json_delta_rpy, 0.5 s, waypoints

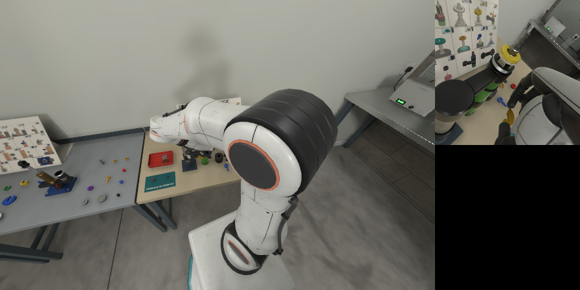R 471 22 934, 1 1 -100, 12 -99 -1, 19, tips 24 38 155, 25 93 156, 9 64 91, -14 60 81, -31 59 73. Base. Head -23 48. Camera 14 126 1521, 62 -26 -74, -39 -92 0

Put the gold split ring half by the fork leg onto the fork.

{"arm": {"position": {"x": 7.9, "y": -4.4, "z": 124.5}, "rotation": {"roll": -0.2, "pitch": 0.5, "yaw": -3.8}, "grip": 0.03, "thumb": {"thumb_x": 0.1, "thumb_y": 5.6, "thumb_z": -1.8}, "index": {"index_x": 1.0, "index_y": -5.9, "index_z": -2.7}, "middle": {"middle_x": 0.0, "middle_y": -0.1, "middle_z": -1.0}, "ring": {"ring_x": -0.1, "ring_y": 0.5, "ring_z": -0.6}, "little": {"little_x": 0.6, "little_y": -0.1, "little_z": 0.4}}, "base": {"forward": 0.1, "left": -0.1, "turn_left": 0.0}}
